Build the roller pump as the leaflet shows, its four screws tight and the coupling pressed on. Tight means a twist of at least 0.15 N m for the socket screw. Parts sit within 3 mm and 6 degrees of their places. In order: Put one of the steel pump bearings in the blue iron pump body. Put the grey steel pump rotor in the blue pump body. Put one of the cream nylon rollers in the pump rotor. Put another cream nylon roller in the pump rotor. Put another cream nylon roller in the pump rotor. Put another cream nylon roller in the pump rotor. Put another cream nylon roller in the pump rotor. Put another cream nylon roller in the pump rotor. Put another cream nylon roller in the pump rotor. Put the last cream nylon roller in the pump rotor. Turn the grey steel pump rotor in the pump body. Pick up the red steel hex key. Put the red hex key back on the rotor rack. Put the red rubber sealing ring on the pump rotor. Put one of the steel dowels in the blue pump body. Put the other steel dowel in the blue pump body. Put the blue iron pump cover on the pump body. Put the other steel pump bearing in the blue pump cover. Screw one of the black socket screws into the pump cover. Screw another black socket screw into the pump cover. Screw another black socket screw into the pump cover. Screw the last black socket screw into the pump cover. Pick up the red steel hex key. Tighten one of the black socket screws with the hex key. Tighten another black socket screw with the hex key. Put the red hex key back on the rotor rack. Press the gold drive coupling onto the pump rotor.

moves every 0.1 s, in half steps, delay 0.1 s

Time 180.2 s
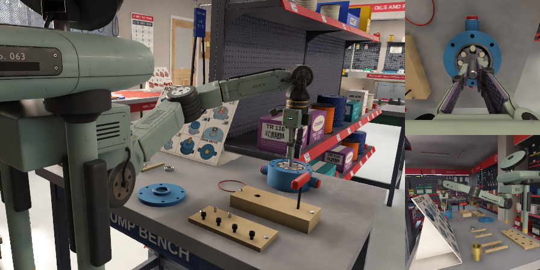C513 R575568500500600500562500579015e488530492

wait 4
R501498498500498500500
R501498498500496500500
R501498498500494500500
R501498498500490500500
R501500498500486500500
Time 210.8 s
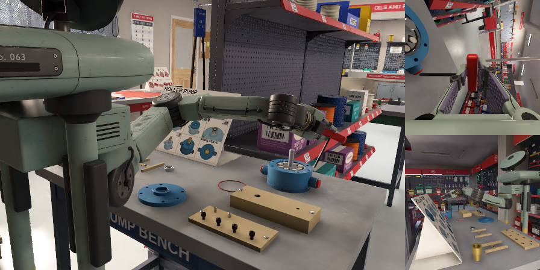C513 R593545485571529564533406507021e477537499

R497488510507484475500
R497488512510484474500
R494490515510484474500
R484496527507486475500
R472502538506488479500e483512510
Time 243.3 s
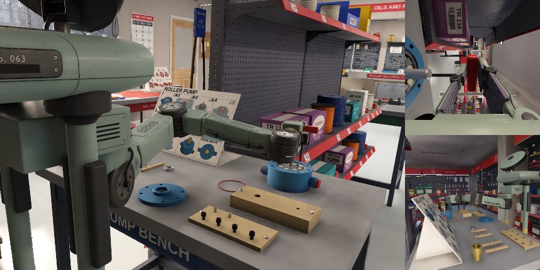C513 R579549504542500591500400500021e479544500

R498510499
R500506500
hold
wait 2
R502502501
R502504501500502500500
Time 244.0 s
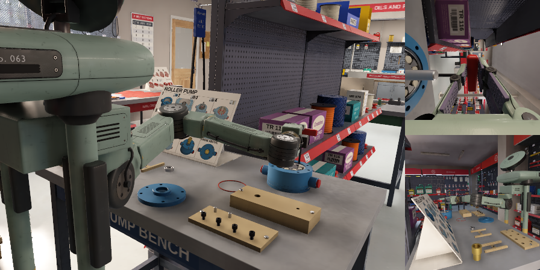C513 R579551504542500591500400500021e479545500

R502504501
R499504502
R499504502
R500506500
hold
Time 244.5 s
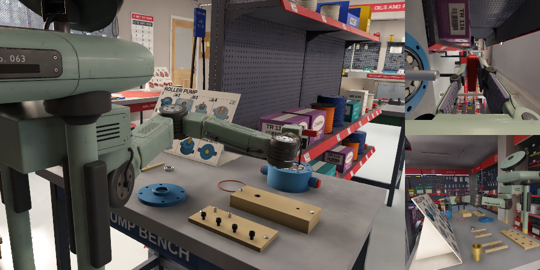C513 R579551504543500590500400500021e479545501

R502508501
R501508502
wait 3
R502506501
R501504502
R499502502
R499500502
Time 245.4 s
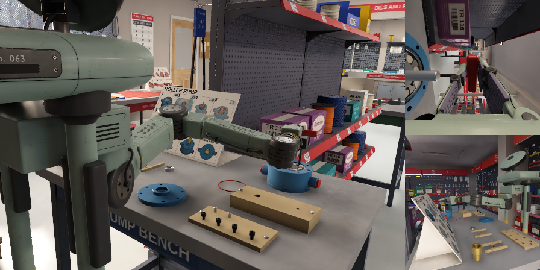C513 R579551504543500590500400500021e479545501

R500498500
R498500499
R498502499
R500504500
R500504500
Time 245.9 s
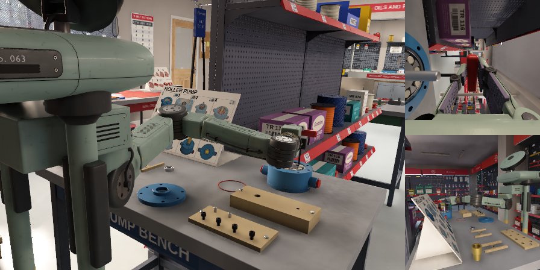C513 R579552504543500590500400500021e479546501

R502506501
R502506501
hold
R500500500501500498500
hold
hold
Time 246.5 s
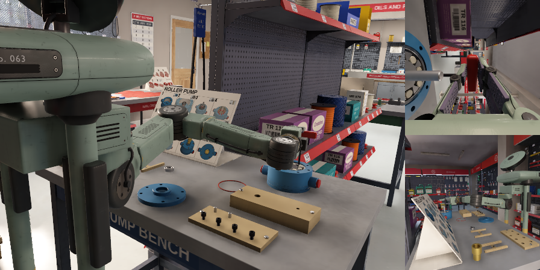C513 R579553504543500590500400500021e479546501

R502502501
R502504501501502498500
R502506501501504498500
R502506501501504498500e493496502
R502506501501504498500
R502504501501504498500
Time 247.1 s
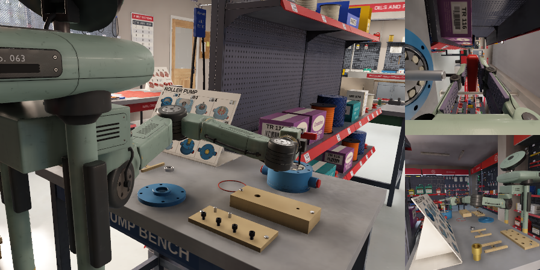C513 R579554504545500589500400500021e478546501

R502506501
R502506501500504500500
R502506501500506500500
R502506501501506498500
R502504499501506498500
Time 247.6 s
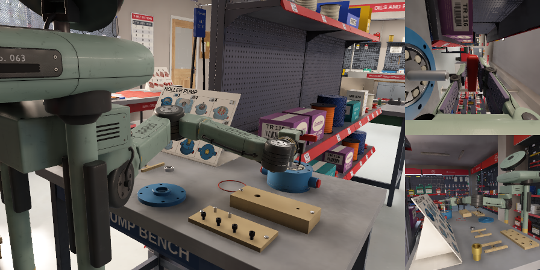C513 R579555503549500587500400500021e476547502

R502504499501506498500
R504502501501508498500
R504502501501508498500
R502500501501508498500
R502500501502508499500
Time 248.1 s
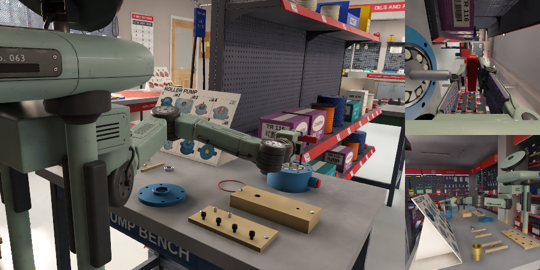C513 R579556503555500584500400500021e472547503

R502500501500508500500
R502500501500506500500
R502500499501508498500
R502500499501508498500
R502500499501508498500
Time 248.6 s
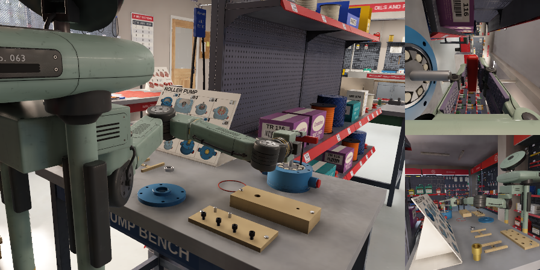C513 R580556503560500580500400500021e468547504

R502500499500508500500
R502500499501508498500
R501500498501508498500
R501500498501508498500
R502500499500508500500
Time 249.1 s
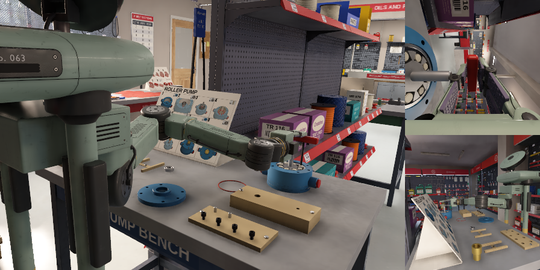C513 R580556503566500575500400499021e464547505

R502500499500508500500
R503500497499506498500e489494501
R502500499499504498500
hold
hold
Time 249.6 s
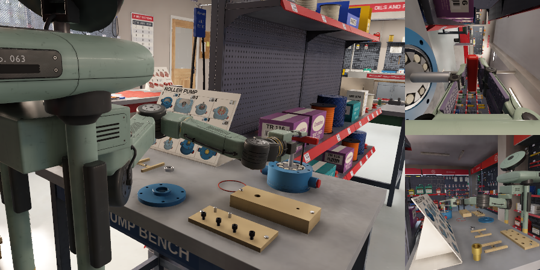C513 R580556503569500572500400499021e461546506

R500498500499498498500
R499498502499496498500
R499496504499496498500
R499494504501496498500
R499492502
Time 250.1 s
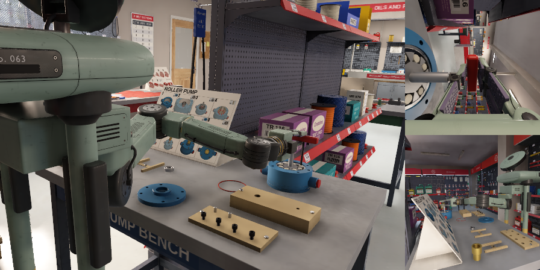C513 R580556503567500574500400500021e462546505

R502490501
R502490501
R500490500
R500492500
R500492500
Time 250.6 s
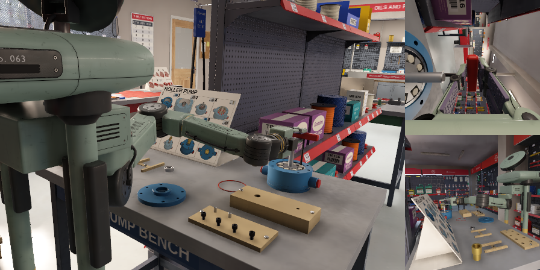C513 R580553503567500574500400499021e462545505

hold
hold
hold
R502500501500502500500
R502500499500506500500
R501500498501508498500
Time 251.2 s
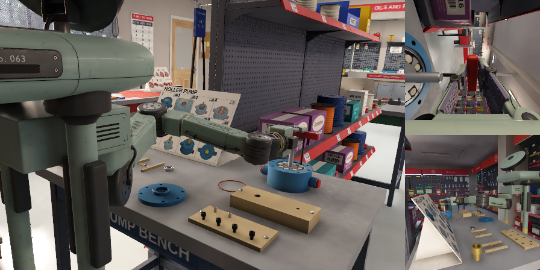C513 R580553503568500574500400500021e461545505

R501500498499508498500
R502502499498506499500
R502504499500506500500
R502506499501506498500
R502508499499506498500
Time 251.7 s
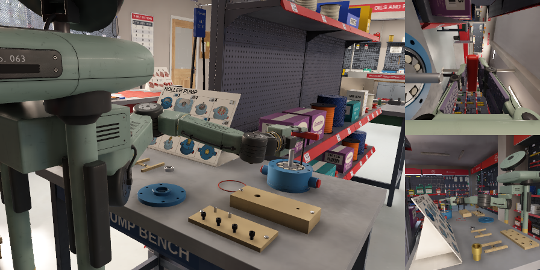C513 R580553503572499569500400499021e458546506

R502508499
R502508499498504499500
R502506501498506499500
R502504501
R502504501501504498500
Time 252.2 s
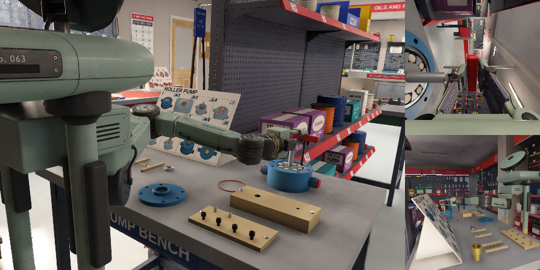C513 R580555503575500566500400500021e455547506

R502504501501504498500
R500504500501504498500
R500504500
R502504501
hold
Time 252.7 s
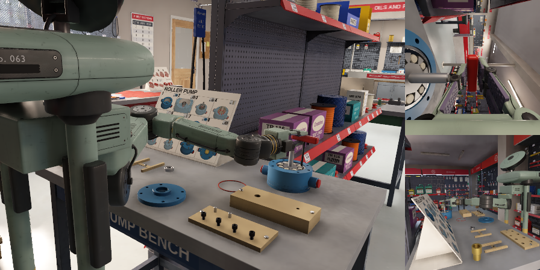C513 R580556503577500564500400500021e454548507

hold
R502500499
hold
R503502497501502498500
R501502496
hold
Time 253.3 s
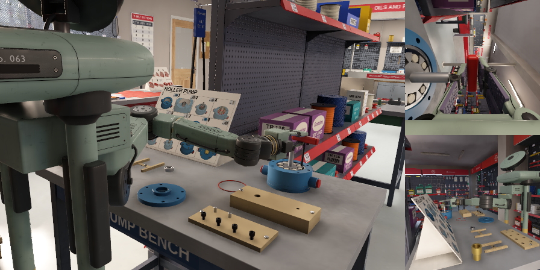C513 R580556502577500564500400499021e454548507

R502500499
R501498498
hold
R499498498
R498500499
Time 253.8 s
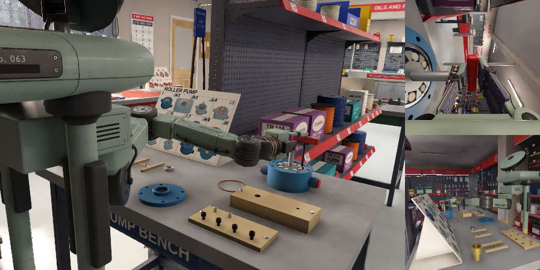C513 R580556502577499563500400500021e454548507

R498500499500502500500
hold
hold
hold
R501500502500498500500
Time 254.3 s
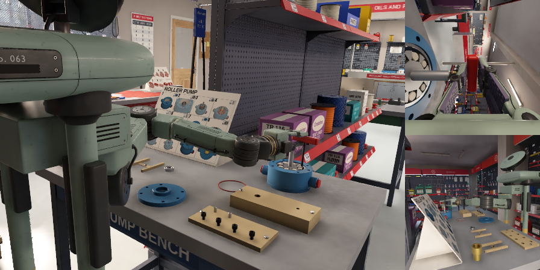C513 R580556502578499563500400500021e453548507

R503500503500496500500
R504500501500494500500e518492497
R502500501500492500500
R502500501500490500500
R501500502501490498500
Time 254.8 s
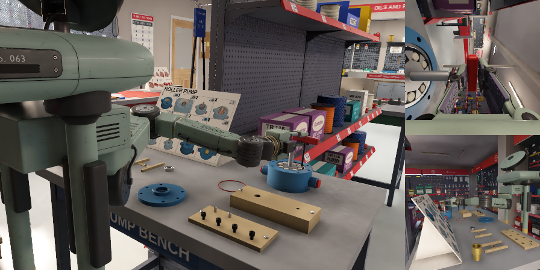C513 R580556502574500567501400500021e457547506

R501500502501490498500
R501498504501490498500
R501498504501490498500
R499498502501490498500
R500500500501490498500
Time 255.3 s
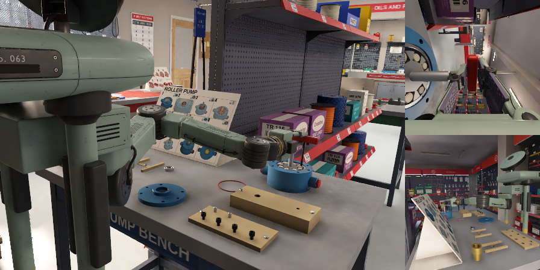C513 R580556502568500574500400500021e463547506

R501500502501490498500
R501500502501490498500
R501500502501490498500
R499498504501490498500
R499498504501490498500
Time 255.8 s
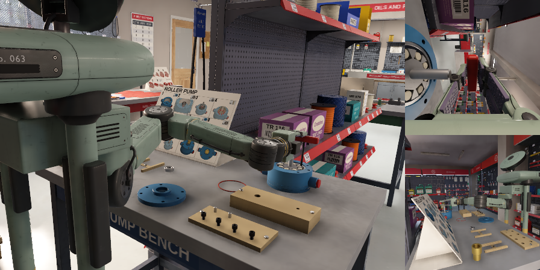C513 R580556502561500580500400500021e468547504

R501498504501490498500
R501498502502492501500
R499498502500492500500
R499498504501490498500
R499496502501490498500
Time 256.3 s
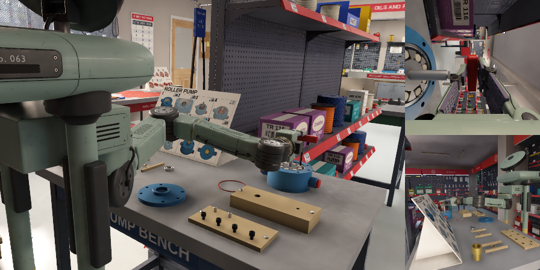C513 R579556503554500584500400500021e473548503

R499494502502490499500e519490493
R499494502502492499500
R499492502501492498500
R499494502501494498500
R499492502501494498500
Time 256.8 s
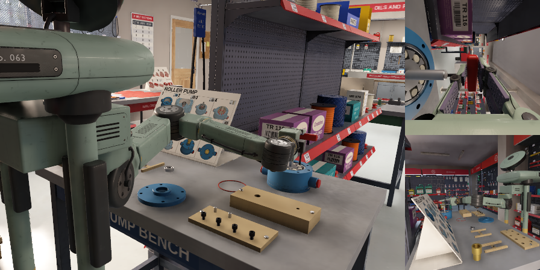C513 R579554504547500588500400500021e477546502

R499494502501494498500
R500494500500494500500
hold
hold
hold
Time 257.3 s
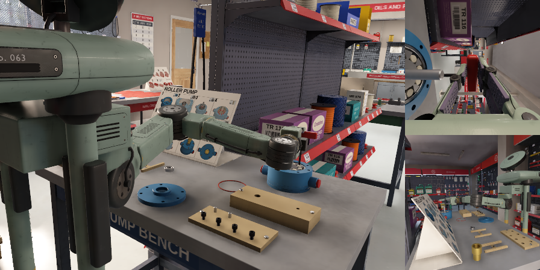C513 R579553504544500590500400500021e479546501

R499498502
R499496502
R500490500
R502486501
R502482499
R502480499501502498500
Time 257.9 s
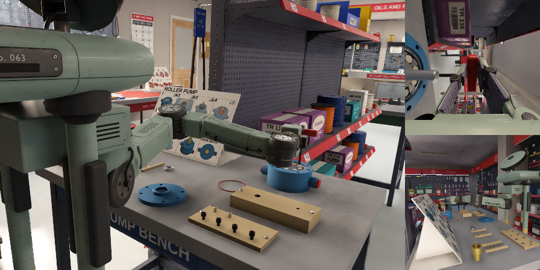C513 R579550504544500590500400500021e478545501

R506480493501508498500
R511484491502514501500
R516492488502520501500
R521496485500524500500
R520498481500526500500e471496508
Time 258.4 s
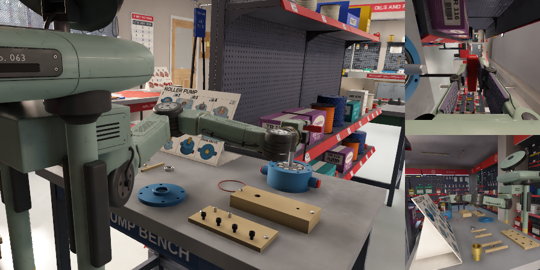C513 R583547501556499583500400500021e474544502

R519496476500528500500
R517496470500532500500
R514496465500532500500
R512498460500534500500
R510498457500532500500
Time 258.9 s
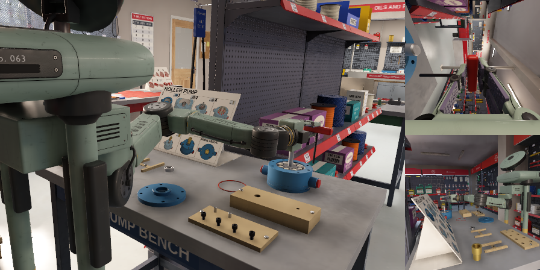C513 R587546493577500564500400500021e465545505

R507498454500532500500e464502508
R502498451500532500500
R492500448500532500500
R482502449500532500500
R475502449500530500500
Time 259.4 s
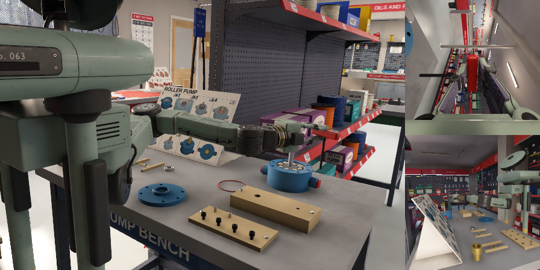C513 R586546480592500540500400500021e455546507

R473502450500526500500e453504503
R475504451500526500500
R475504451500526500500
R473502450500526500500
R471502450500528500500
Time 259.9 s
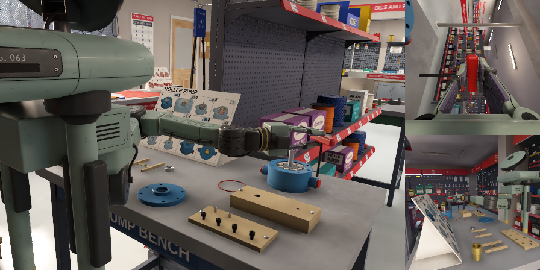C513 R579547466599500517500400500021e444549507

R468504451500528500500
R468506453500528500500e455508497
R466506453500528500500
R463506456500530500500
R464506458500528500500
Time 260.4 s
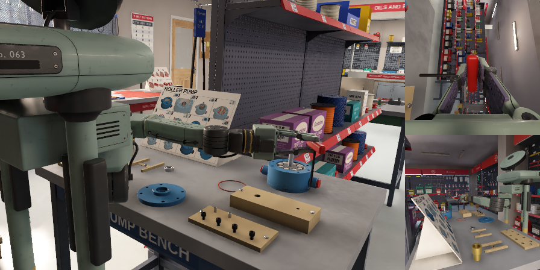C513 R570548454600500491500400500021e432551506

R466506461500528500500
R469506462500526500500
R473508469500520500500
R481516478500516500500
R487522486500510500500
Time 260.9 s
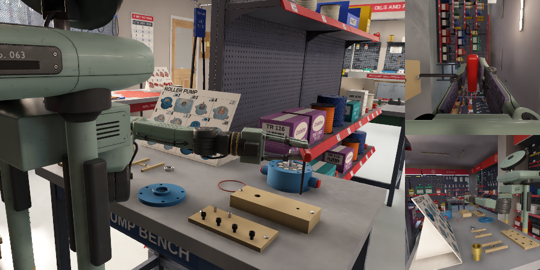C513 R562551445596500471500400500021e424554505

R494524492500506500500
R499524496
R502522499
R502518501
R500510500
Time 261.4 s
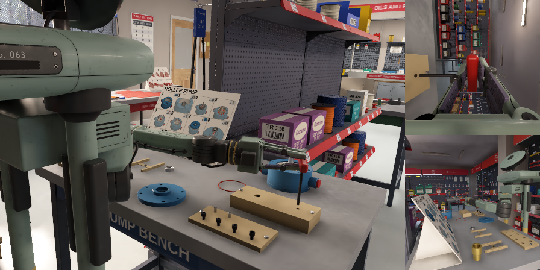C513 R561557444595500468499400500021e424560505

R500506500
hold
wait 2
R500502500
R500504500
R498506499
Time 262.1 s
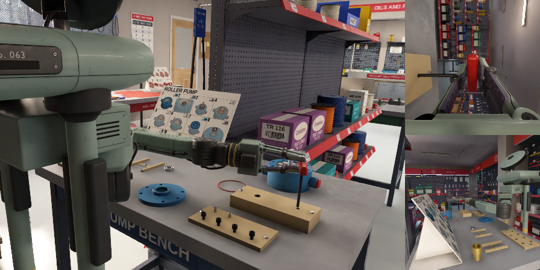C513 R561558444595500468500400499021e424561505

R498506499
R500506500
R500508500
hold
R500510500
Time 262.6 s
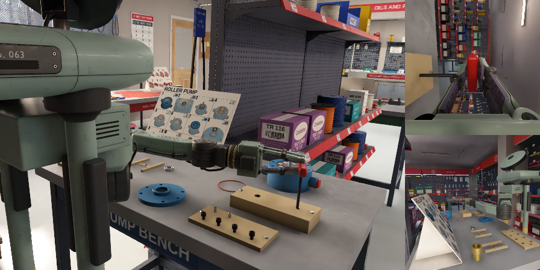C513 R561558444595499468499400500021e423563505

hold
hold
R502508499
R502506499
R502502499
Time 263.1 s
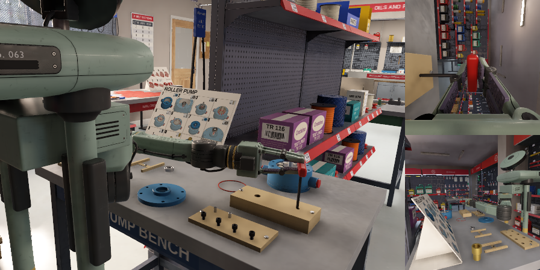C513 R561558444595499468499400500021e423563505

R502500501
R502498501
R501496498
R501498498
R501502498
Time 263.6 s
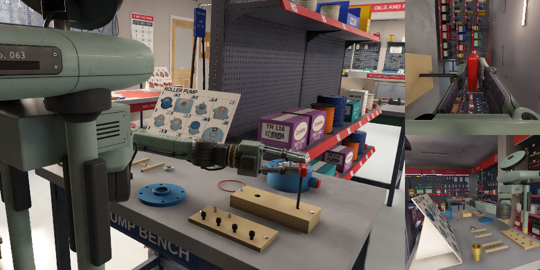C513 R561558443595500468500400499021e424561505

R502506499
R502506501
R500506500
hold
R500502500
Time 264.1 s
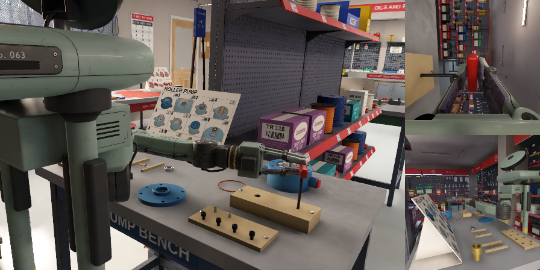C513 R562559443595500468500400500021e424563505

R500502500
hold
hold
R500502500
R500504500
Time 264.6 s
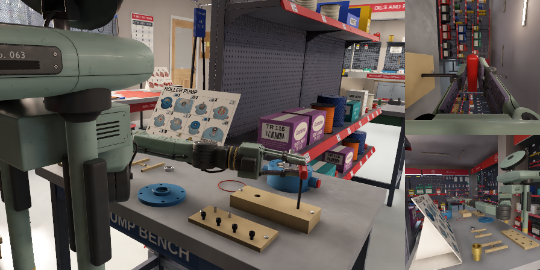C513 R562560443595500468500400499021e424563505

R500508500
R500510500
R500514500
R500516500
R500516500
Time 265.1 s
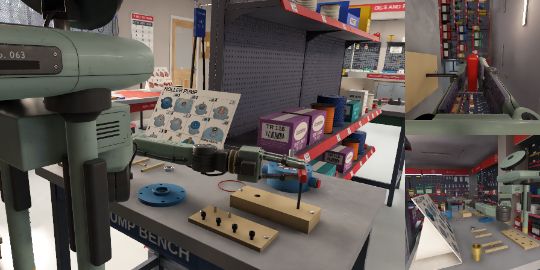C513 R562563443595500468500400499021e424566505

R500516500
R499514502
R499512502
R500510500
R500506500
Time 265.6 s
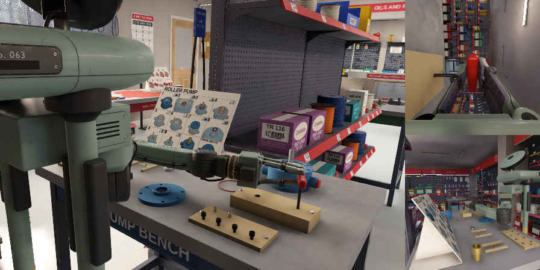C513 R562566443595500468500400499021e424570505

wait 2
R500500500
hold
R500500500500500500509
hold
R500500500500500500514
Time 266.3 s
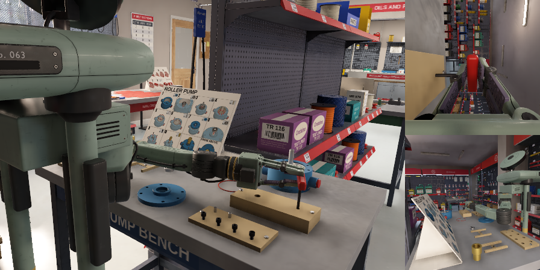C513 R562567443595500468500400499022e424570505

R500500500500500500504
R500500500500500500507
hold
hold
hold
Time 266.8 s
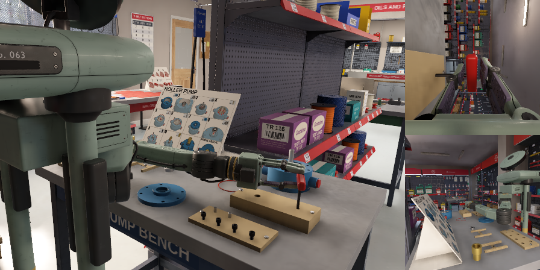C513 R562567444595500468500400499034e424570505

R500500500500500500510
hold
hold
hold
R500500500500500500506
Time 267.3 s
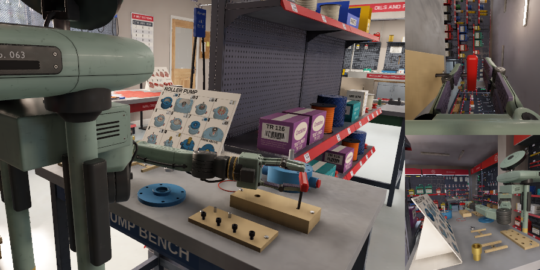C513 R562567444595500468500400499044e424570505

hold
hold
hold
R499500504500498500500
R499500510
